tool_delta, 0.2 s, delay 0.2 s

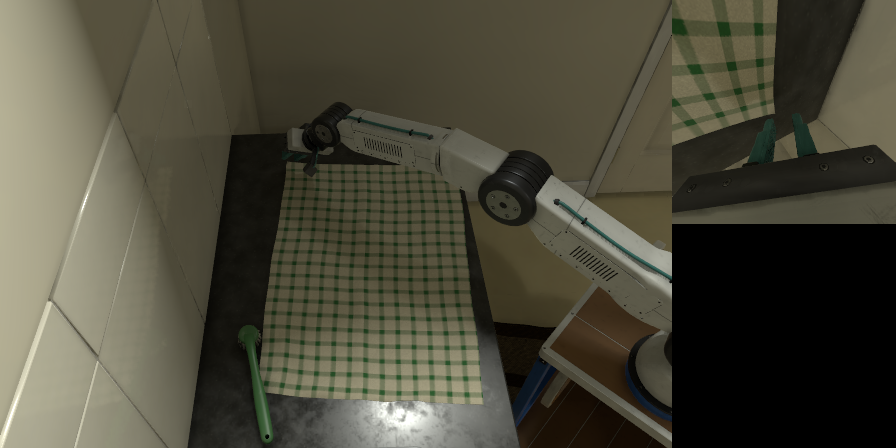R -145 1029 1074, -52 77 37, -85 -45 -27, 24. Camera 1096, -2 77 63, 100 3 0

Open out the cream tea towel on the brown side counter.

R500496453507509487500
